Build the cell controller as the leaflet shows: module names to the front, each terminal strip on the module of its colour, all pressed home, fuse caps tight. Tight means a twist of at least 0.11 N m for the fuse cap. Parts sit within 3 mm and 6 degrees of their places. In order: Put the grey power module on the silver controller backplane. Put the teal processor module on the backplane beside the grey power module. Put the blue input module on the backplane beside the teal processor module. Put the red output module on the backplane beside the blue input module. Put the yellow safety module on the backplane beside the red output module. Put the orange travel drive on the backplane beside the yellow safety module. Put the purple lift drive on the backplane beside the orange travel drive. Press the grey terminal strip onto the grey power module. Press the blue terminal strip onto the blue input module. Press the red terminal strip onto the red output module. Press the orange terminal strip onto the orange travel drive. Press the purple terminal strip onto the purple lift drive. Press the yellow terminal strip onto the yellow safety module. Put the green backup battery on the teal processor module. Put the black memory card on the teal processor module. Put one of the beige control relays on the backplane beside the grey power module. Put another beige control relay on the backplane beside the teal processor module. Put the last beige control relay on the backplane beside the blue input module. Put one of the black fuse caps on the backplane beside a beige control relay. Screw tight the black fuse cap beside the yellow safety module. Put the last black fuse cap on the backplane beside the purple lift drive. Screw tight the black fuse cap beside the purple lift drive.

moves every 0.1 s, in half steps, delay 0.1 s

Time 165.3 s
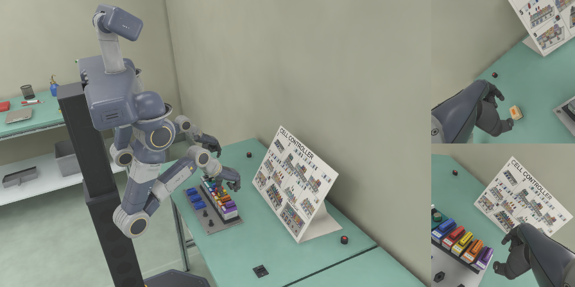C529 R495709523499600500590501544026t515519624i515575626m506543574r490540566l478540559e413683467 L474727623500600500407500463028t515482624i515423625m507456574r490460566l479461560e381688582

R538498400
R539500402499498498500e492500516 L500500500
R539504402e507508520
R539504404500498500500
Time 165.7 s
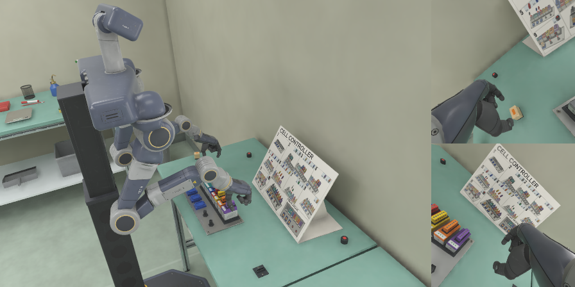C529 R504709501500600500589500545026t515519624i515575626m506543574r490540566l479539560e411683471 L474727624500600500407500463028t515482624i515423625m507456574r490460566l479461560e381688582

R535504409
R527504428500498500500
R519504449
R509504471
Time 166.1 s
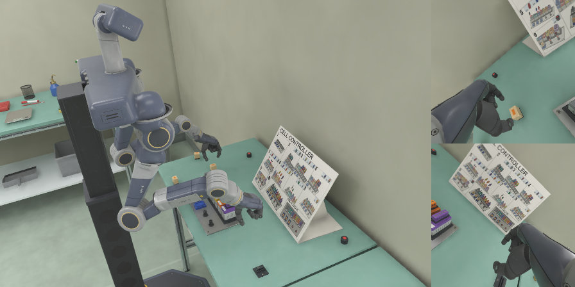C529 R510710487500600501589500546026t515519624i515575626m506543574r490540566l479539560e416686477 L474727623500600500407500463028t515482624i515423625m507456574r490460566l479461560e381688582

hold
R499500498
hold
L497504500
L497524500
